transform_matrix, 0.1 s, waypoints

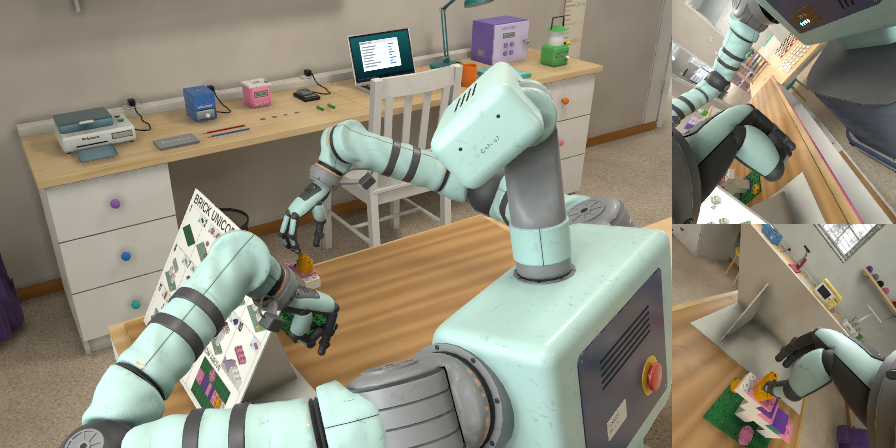R 591 -117 208, -3 6 -100, 29 95 5, 30, tips 13 18 104, 20 59 106, 5 61 105. L 349 100 211, -1 -3 -100, 26 97 -3, 0, tips 18 -37 67, 15 -40 105, 5 -37 63. Base. Camera -204 643 797, 61 -65 -45, -74 -67 -4
right matrix: -0.955 0.295 -0.032 0.591 0.293 0.954 0.065 -0.117 0.050 0.052 -0.997 0.208; gripper: 0.030; thumb: 0.013 0.018 0.104; index: 0.020 0.059 0.106; middle: 0.005 0.061 0.105
left matrix: -0.965 0.260 -0.013 0.349 0.261 0.965 -0.026 0.100 0.006 -0.029 -1.000 0.211; gripper: 0.000; thumb: 0.018 -0.037 0.067; index: 0.015 -0.040 0.105; middle: 0.005 -0.037 0.063
base: 0.000 0.000 0.000

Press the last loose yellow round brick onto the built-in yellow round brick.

right matrix: -0.952 0.304 -0.030 0.579 0.302 0.952 0.056 -0.126 0.046 0.044 -0.998 0.212; gripper: 0.060; thumb: 0.013 0.004 0.104; index: 0.020 0.075 0.106; middle: 0.006 0.075 0.105
left matrix: -0.967 0.253 -0.011 0.349 0.253 0.967 -0.020 0.099 0.006 -0.022 -1.000 0.212; thumb: 0.018 -0.038 0.067
base: 0.000 0.000 0.001
